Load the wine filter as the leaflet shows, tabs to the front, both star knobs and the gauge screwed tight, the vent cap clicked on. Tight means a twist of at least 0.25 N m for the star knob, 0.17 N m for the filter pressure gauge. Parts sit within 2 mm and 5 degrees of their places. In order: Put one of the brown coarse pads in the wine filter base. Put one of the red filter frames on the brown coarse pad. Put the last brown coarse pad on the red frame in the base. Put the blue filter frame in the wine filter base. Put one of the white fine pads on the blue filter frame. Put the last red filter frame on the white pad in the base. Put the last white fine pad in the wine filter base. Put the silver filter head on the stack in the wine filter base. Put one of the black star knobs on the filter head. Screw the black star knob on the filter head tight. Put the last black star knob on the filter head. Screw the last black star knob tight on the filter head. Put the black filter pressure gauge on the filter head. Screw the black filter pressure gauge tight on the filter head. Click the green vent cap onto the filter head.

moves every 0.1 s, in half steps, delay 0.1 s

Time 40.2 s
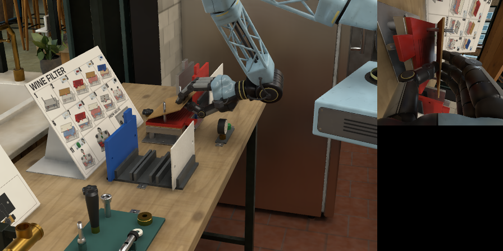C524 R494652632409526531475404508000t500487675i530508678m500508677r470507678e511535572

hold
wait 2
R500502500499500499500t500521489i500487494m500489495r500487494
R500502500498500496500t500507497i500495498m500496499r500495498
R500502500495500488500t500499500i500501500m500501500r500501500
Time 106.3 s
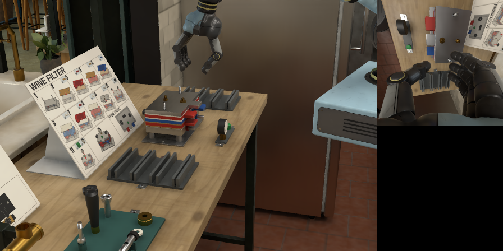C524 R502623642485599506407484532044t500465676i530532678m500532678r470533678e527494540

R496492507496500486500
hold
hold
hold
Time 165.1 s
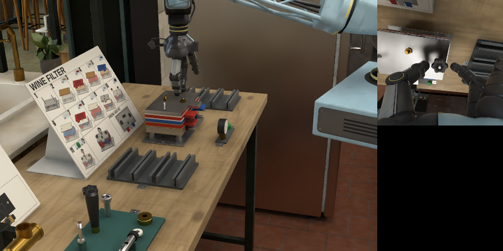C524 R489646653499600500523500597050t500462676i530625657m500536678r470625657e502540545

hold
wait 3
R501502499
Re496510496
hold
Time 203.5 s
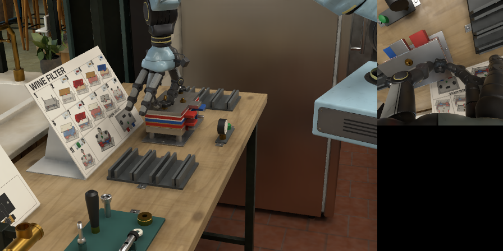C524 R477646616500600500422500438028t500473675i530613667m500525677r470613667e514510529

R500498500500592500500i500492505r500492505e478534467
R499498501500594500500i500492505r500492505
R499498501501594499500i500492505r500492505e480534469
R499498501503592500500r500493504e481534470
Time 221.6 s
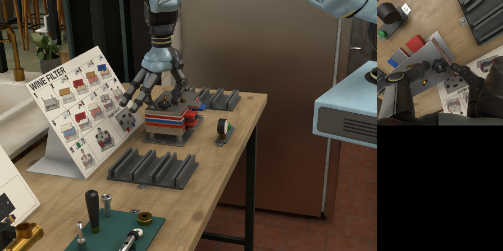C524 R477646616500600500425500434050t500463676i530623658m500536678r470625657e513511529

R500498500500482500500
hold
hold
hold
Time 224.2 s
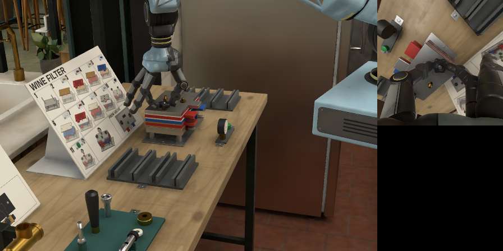C524 R477646616499600500401499484028t500472675i530604673m500524677r470607670e510517523

R501498501500594500500r500492505
R501498501500592500500r500492504e483534471
R501498501500592500500
R501498501501592499500e484536475
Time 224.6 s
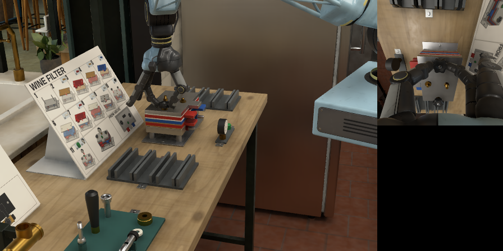C524 R477646616499600500412500548028t500472675i530602674m500524677r470597675e506524518

R501500501500592500500r500497501
R501498501500592500500e487534478
R501498501500592500500
R501498501500590500500e488534481
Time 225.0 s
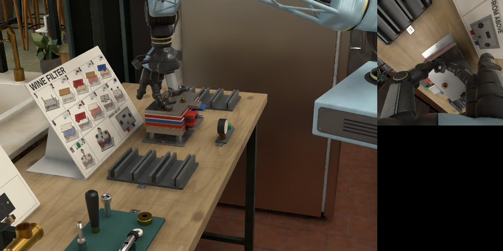C524 R477647616500600500459500591028t500472675i530602674m500524677r470595676e504531514

R501498501500588500500
R501498501500588500500e491530484
R501498501500588500500
R501498501500588500500e492528485
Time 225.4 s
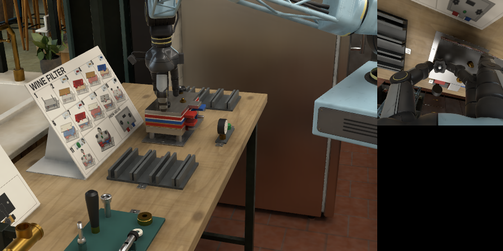C524 R477647616499600500521500598028t500472675i530602674m500524677r470594676e502536511

R501498501500588500500
R503498500500590500500e492528488
R503498500500590500500
R503498500500588500500e494526489
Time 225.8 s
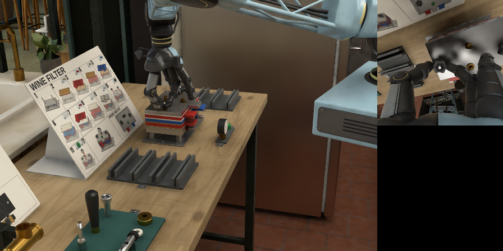C524 R477647616500600500575500566028t500472675i530602674m500524677r470594676e500542509

R501498501500588500500
R501498501500588500500e494526492
R503498500500590500500
R503498500500590500500e495524490
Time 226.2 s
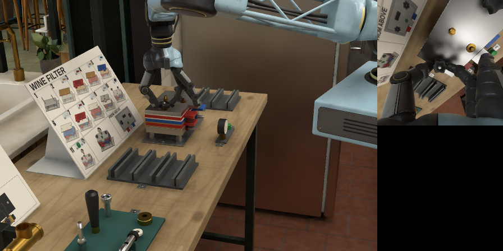C524 R477647616500600500600500510028t500472675i530602674m500524677r470594676e499547507

R503498500500588500500
R501498501500588500500e497520492
R501498501500586500500
R501498501500582500500e497520492
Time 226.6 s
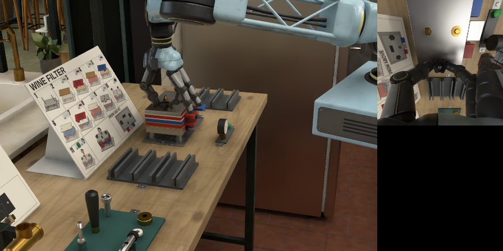C524 R477647616500600500586500450028t500472675i530602674m500524677r470594676e498550506

R501498501500562500500
R501498501500532500500
hold
hold
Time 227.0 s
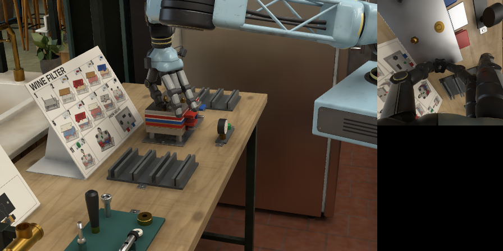C524 R477647616500600500569500427028t500472675i530602674m500524677r470594676e498552505

Rt500522491i500505497m500466485
Rt500508498i500502499m500488497
Rt500499500i500501500m500500501
Rm500501500
hold
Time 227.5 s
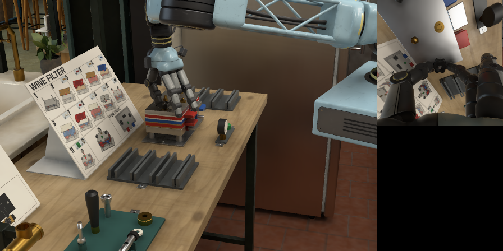C524 R477646616500600500569500427032t500470675i530602674m500526678r470594676e498552505

Rt500500499i500499501m500500499
Rt500497500i500503498m500503500r500506497
Rt500492500i500510494m500508500r500514493
Rt500490500i500513491m500510500r500517491
Rt500494500i500518487m500506500r500516490
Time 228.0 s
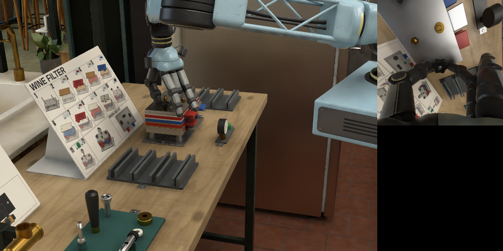C524 R477646616500600500569500428041t500466675i530605672m500531678r470603672e498552505

Ri500513490r500516489
Ri500506495r500513490
R501500499500496500500i500505496r500509493
R501500499500472500500i500508493
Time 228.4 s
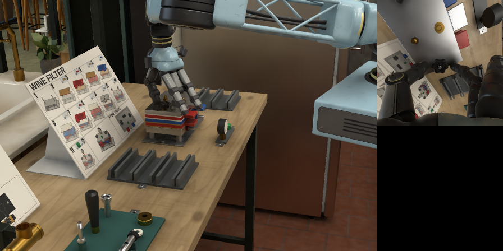C524 R477646616500600500569500428050t500462675i530617664m500535678r470622660e498552505

R500500500500444500500r500504496e501492501
R500500503500424500500i500505496r500503497
R501500501500416500500i500502498e503486503
R501498501500412500500r500504497
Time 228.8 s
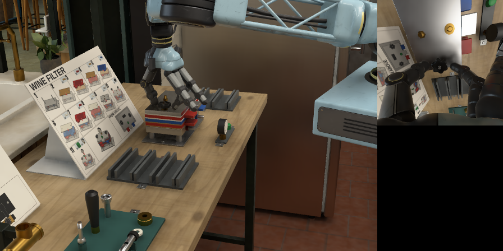C524 R477647616500600500592500461050t500462675i530624658m500535678r470622659e499549506

R500500500500410500500e504482504
R500500500500410500500r500503497
R500500500500412500500r500501499e504482504
R500498500500412500500
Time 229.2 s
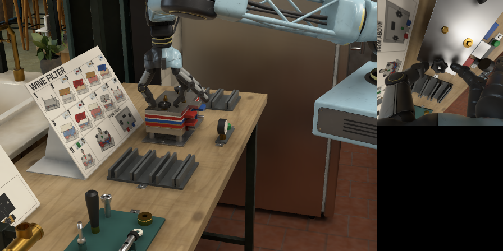C524 R477647616500600500597500524050t500462675i530624657m500535678r470625656e500545508

R500500500500412500500e505480507
R499500501500412500500
R501500501500412500500e505480507
R500498500500418500500
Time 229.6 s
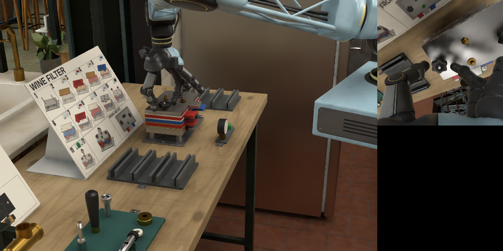C524 R477647616500600500565500576050t500462675i530625657m500535678r470625656e501540510

R500500500500430500500
R500498500500456500500
R501498501e500502497
Re498508496
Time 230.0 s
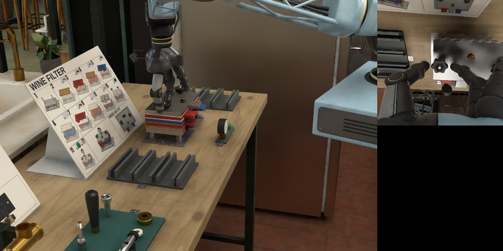C524 R477646616499600500528500596050t500462675i530625657m500535678r470625656e501537511

hold
hold
Rt500503500m500497500
Rt500504500m500496500
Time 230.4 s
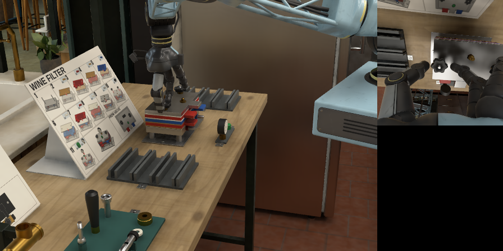C524 R477646617499600500528500596050t500462675i530625657m500535678r470625656e501538511

Rm500496500
Rt500504500m500496500
Rt500504500m500496500
Rt500504501m500496501
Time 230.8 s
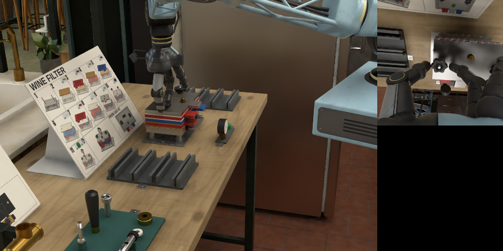C524 R477647617499600500529500596041t500466675i530625657m500531678r470625656e501538511

Rt500504501m500496501
Rt500504500m500496500
Rt500499500m500494500
Rt500499500m500494500
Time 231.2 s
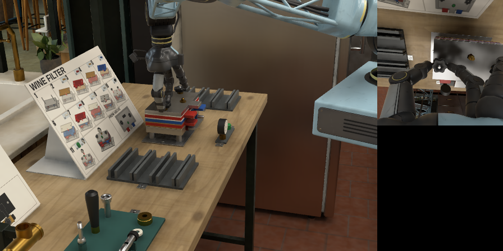C524 R477646616499600500529500596034t500469676i530625657m500526678r470625656e501538511

Rt500502500m500498500
Rt500514496i500496503m500483493r500496504
Rt500526491i500493506m500467484r500493506
Rt500533486i500493506m500456475r500493506
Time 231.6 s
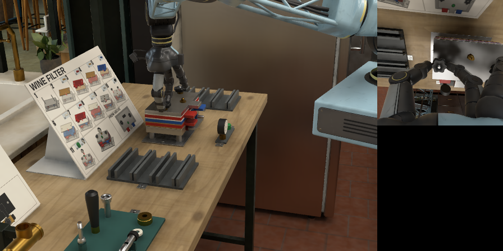C524 R477647617500600500529500596030t500470676i530622659m500524678r470624658e501538511

R500500500500512500500i500492506m500457476r500492506
R500498500500536500500i500492506m500456476r500492506
R500498500500562500500i500492506r500492506e495518490
R501498501500578500500i500492505r500492505
